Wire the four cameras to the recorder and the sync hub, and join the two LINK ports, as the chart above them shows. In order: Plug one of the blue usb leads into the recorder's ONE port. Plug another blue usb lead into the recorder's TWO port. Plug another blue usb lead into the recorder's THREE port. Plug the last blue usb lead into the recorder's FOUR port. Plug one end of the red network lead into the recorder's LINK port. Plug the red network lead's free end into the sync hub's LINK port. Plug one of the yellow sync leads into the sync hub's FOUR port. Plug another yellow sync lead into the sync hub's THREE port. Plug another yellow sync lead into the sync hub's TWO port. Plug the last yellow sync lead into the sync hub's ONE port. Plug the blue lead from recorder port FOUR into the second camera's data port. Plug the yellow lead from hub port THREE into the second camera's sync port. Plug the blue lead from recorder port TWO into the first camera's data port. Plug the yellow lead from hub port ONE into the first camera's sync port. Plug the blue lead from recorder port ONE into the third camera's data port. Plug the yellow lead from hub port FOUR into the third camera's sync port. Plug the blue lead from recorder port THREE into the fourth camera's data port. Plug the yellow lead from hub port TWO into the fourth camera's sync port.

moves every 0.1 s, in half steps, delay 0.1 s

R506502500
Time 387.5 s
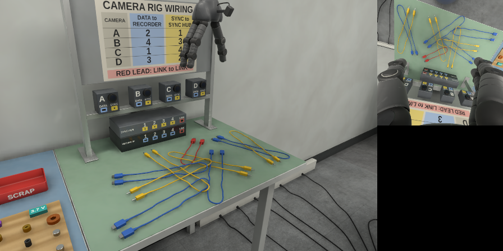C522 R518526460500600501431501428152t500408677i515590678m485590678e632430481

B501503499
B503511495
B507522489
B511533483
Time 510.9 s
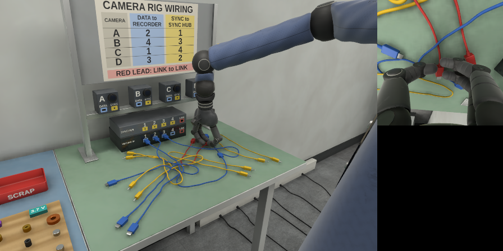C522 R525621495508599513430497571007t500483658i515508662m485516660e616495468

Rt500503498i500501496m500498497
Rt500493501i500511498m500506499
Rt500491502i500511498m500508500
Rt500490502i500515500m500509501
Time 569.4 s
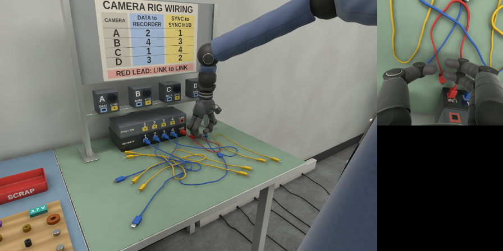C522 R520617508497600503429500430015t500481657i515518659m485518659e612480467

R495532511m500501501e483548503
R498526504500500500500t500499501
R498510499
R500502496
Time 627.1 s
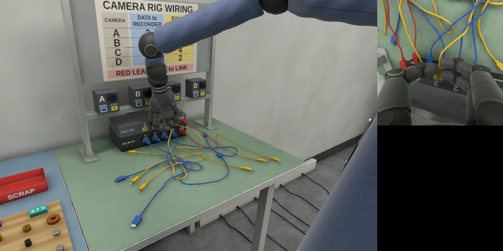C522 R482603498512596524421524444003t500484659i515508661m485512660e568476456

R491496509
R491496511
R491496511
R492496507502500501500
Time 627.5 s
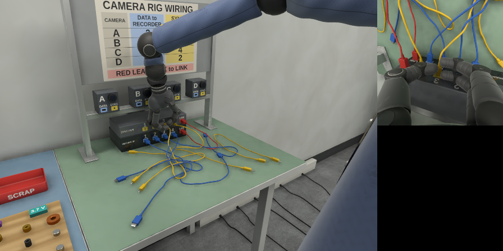C522 R481603499512596524421524444003t500484659i515508661m485512660e567476456

hold
hold
R497494501
R500494496
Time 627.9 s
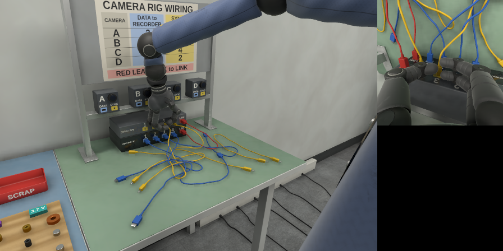C522 R481603499512596525421524444003t500484659i515508661m485512660e567476456

R501496494
R501494494
hold
hold
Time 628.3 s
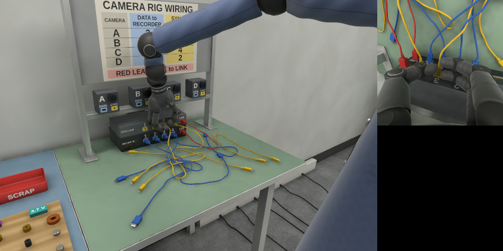C522 R481603499512596525421524444003t500484659i515508661m485512660e568476456

hold
Rt500511493i500492494m500492495
Rt500501498i500505497m500502498
Rt500493501i500511499m500509500
Rt500491502i500513500m500510501
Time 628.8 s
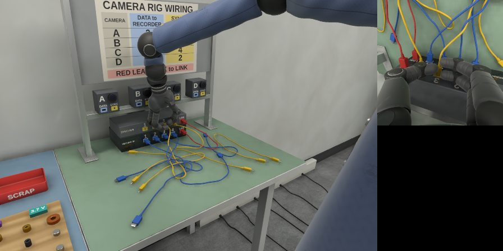C522 R481603499512596525421524444005t500484658i515510659m485513659e568476456

Rt500492500i500511501m500509501
Rt500497499i500505501m500504501
Rt500500499m500501500
hold
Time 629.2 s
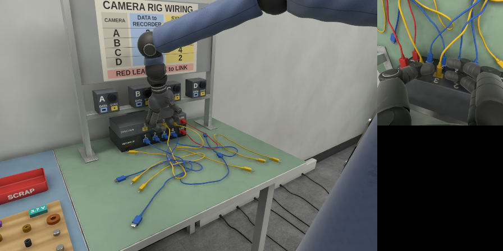C522 R481603499512596525421524444023t500476659i515522660m485522660e568476456

hold
hold
R509484484e503488499
R522470471500498500500e520476505
R535464461500488500500
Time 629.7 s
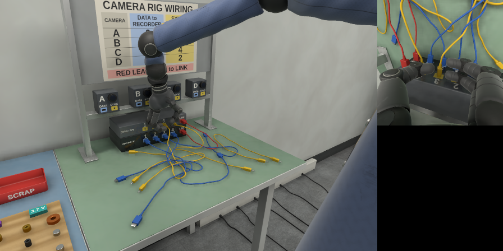C522 R483600496512596525421524444023t500477659i515522660m485522660e570472456

R546468457499476502500
R558476456497458501500
R566482457495440502500
R568488461495428502500e620472522
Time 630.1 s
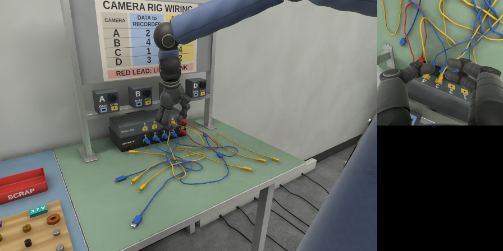C522 R495595487502596526442523422023t500477659i515522660m485522660e590464461

R569490465494420504500e622474516
R566494466493416501500
R566496471491416500500
R564498475491416500500e610498504
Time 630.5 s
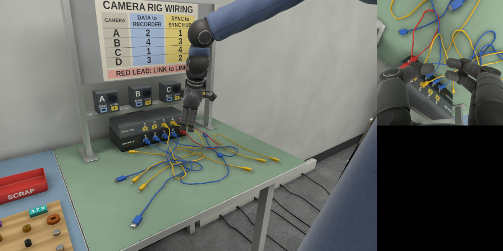C522 R509594480488597519497519402023t500477659i515522660m485522660e615459464

R561500477491414500500e595496499
R558500478492414498500e579496496
R557500480493416497500e562494495
R557502480493416497500e545490494
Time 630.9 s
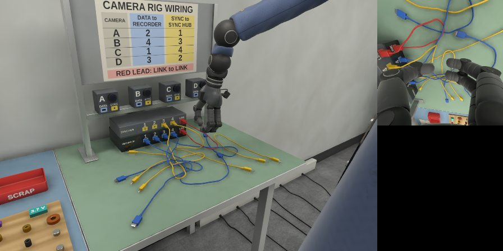C522 R522595475482598503557513419023t500477659i515522660m485522660e632457463

R556502484494416495500e527488495
R556504484495416496500e511484494
R556504484496418494500e508494497
R556504484497420492500e517526506
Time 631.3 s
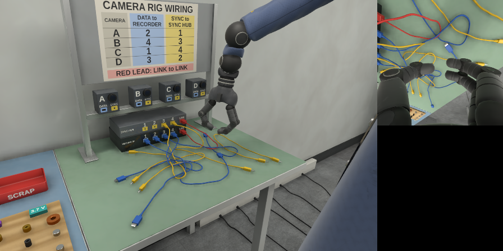C522 R534596471487599490594509467023t500477659i515522660m485522660e637453461

R557506482497420492500e525558513
R558508483499418493500e528570515
R560510484502416492500e523562513
R563510483502416492500e508528506
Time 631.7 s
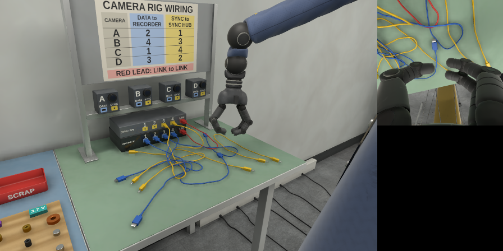C522 R546598469498599485598505520023t500477659i515522660m485522660e642462463

R564510481502416490500e496494500
R568512481504418491500e497482497
R573518480505422494500e511484494
R571518484504432495500
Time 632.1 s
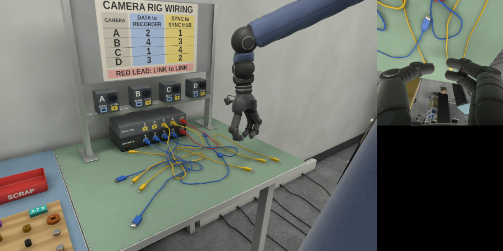C522 R563601465512599491563499578023t500477659i515522660m485522660e646462462

R567522484504444495500
R556526488503464497500e534524498
R544530491501484498500e541546501
R526522492e530542503
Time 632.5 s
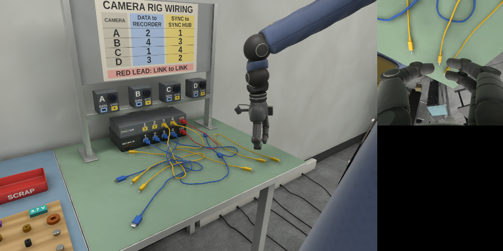C522 R575608463515599497537497593023t500477659i515522660m485522660e654466462

R509508495e514524502
Re504510502
hold
R499496497
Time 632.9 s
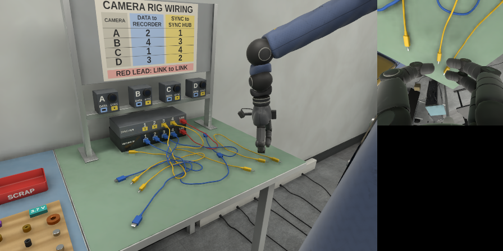C522 R576609462516599497537497593023t500477659i515522660m485522660e655469462

hold
hold
hold
R493518501500504500500
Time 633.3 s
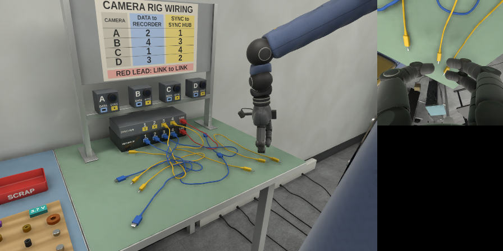C522 R577609462516599497538497593023t500477659i515522660m485522660e655469462

R488540503502506501500
R490550502
R496548500500502500500
R498538499500502500500e484520506
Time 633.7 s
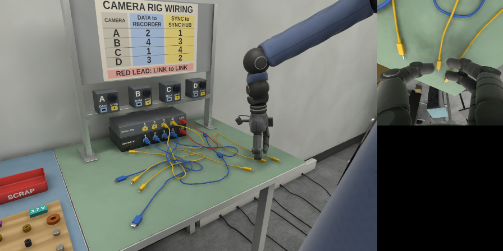C522 R575618463516599497540497592023t500477659i515522660m485522660e652473463

R499526497e489514504
R499510497
hold
hold
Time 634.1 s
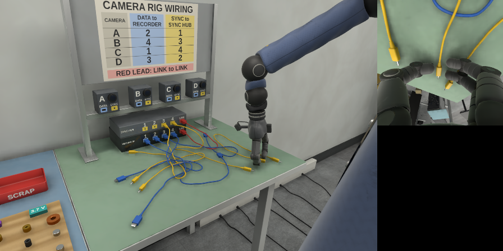C522 R575623463516599497541497591023t500477659i515521660m485522660e650476464

hold
R499500497
hold
Ri500501501
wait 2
R500498496t500505500i500496501m500495500
R500496496
Rt500505500i500496501m500495500
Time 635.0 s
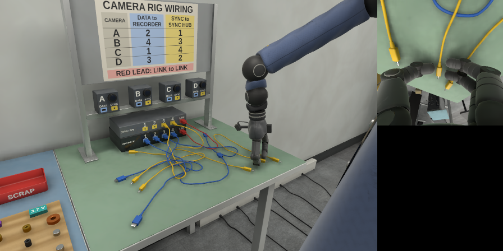C522 R575623463515599497541496591016t500480659i515519660m485519660e650476464

Rt500503500i500495500m500495500
Rt500503500i500495500m500495500
Rt500503500i500495500m500495500
Rt500504500i500495500m500495500
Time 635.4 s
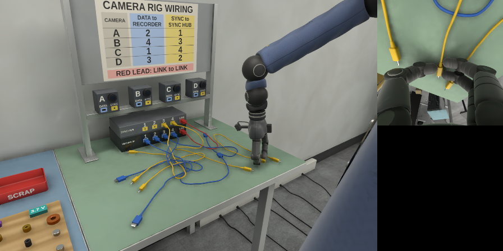C522 R575623463516599497541497591007t500484659i515513660m485514660e650476464

Rt500499500i500495500m500500499
Rt500502498i500498499m500497498
Rt500509494i500493496m500492496
Rt500515491i500489494m500487494
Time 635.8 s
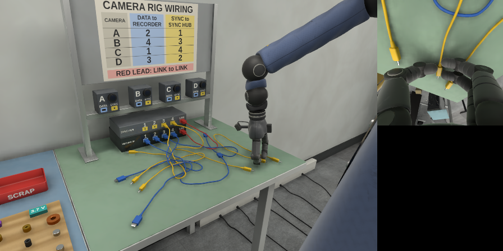C522 R575623463516599497541497591005t500484658i515511660m485512660e650476464

Rt500516490i500488493m500486493
Rt500516490
hold
Ri500489494
Rt500517490
R499494497
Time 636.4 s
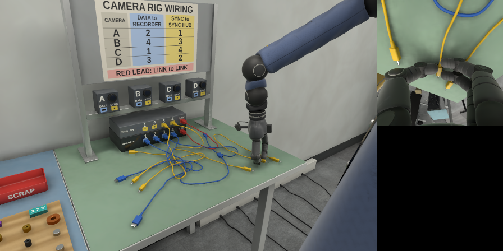C522 R575623463516599497541497591004t500485659i515510659m485512660e650476464

R499488497
R498480499
R497472501
R497464501i500488493m500485492
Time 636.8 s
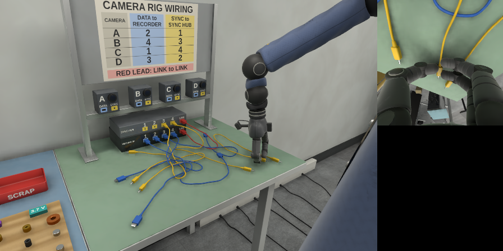C522 R574620463516599497541497591003t500485659i515510659m485512660e651474464

R497464501
R498476499
hold
hold
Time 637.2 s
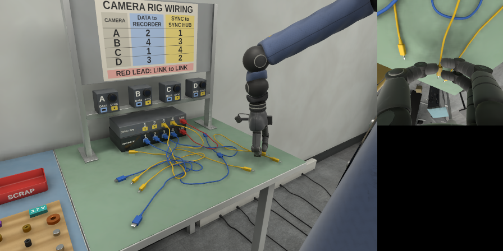C522 R574615464515599497541497591003t500485659i515510659m485512660e652472463

hold
hold
R484476497500508500500
R468458498500520500500
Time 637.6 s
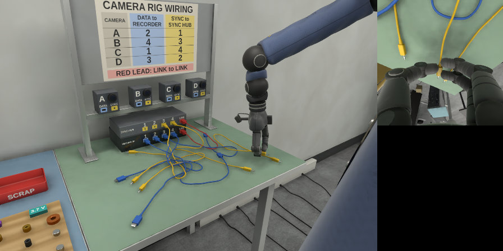C522 R574614464516599496542497591003t500485659i515510659m485512660e651471463

R452456500497536501500
R443468500497552503500e476500504
R435474503497566503500e480506506
R430476503496574505500e484516506
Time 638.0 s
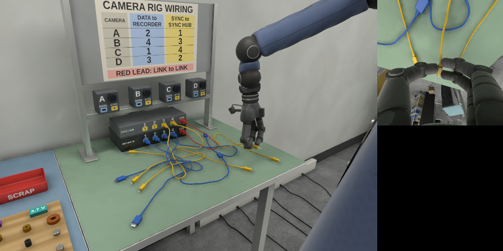C522 R563607464512599491568499573003t500485659i515510659m485512660e646470464

R433480502498578505500
R436484501499580506500
R438486500498580508500
R439486503500580509500e514530502
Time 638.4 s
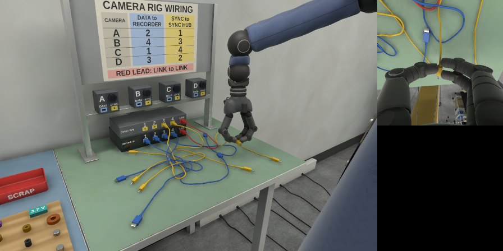C522 R548603465501599485597502523003t500485659i515510659m485512660e646475465

R442488502501580507500e510526502
R442488502503582508500e508526502
R444492503503582508500e504524502
R444492503503582508500
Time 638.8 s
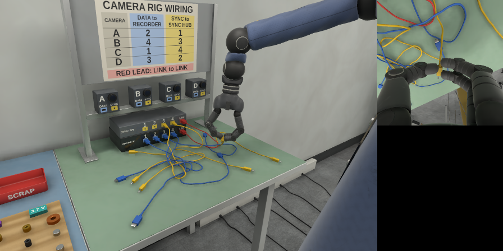C522 R535601467488599490593507463003t500485659i515510659m485512660e646480465

R442492502504582506500
R444494503506582505500
R443492505507582503500e455512508
R443494505507582503500e439504507
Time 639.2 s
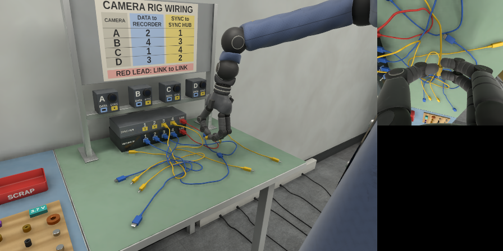C522 R523600468482598503554513417003t500485659i515510660m485512660e639483467

R440494506508580502500
R438494505506580501500
R435494508506582501500
R434498509507582499500e376500496
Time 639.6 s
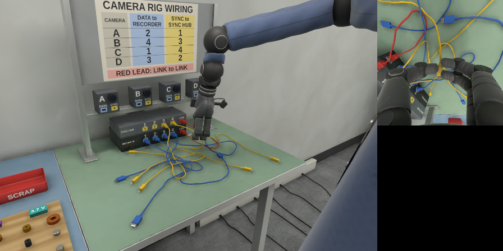C522 R510599471487598517497517401003t500485659i515510660m485512660e620484468

R431500512508580497500
R427498515507578494500
R429502516505572494500e361480472
R430500519506562496500e360446460
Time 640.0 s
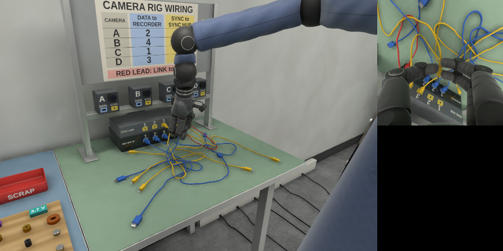C522 R495600474502597524443521421003t500485659i515510660m485512660e591482464

R432500524505544498500e375444456
R437504528503526499500e390460456
R448508531501512498500e417480464
R462508531e445500477
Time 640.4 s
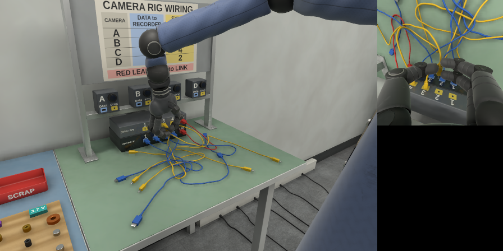C522 R483601480511596525424524440003t500485659i515510660m485512660e571473457

R478504519e476504489
Re495506498
R499494497
R499496497502498501500
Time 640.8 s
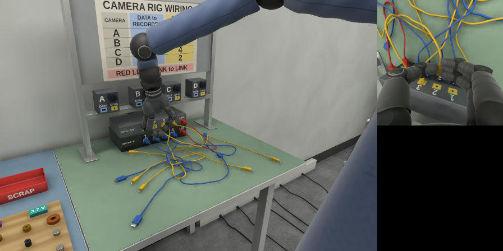C522 R478603484512596524423524441003t500485659i515510660m485512660e564472454

hold
hold
hold
hold
hold
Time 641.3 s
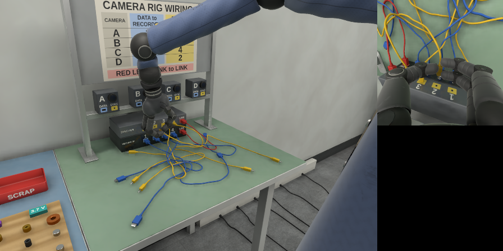C522 R477603484511596525423524441003t500485659i515510660m485512660e565472454

R496492505
R490488513
R487490518
R488494517
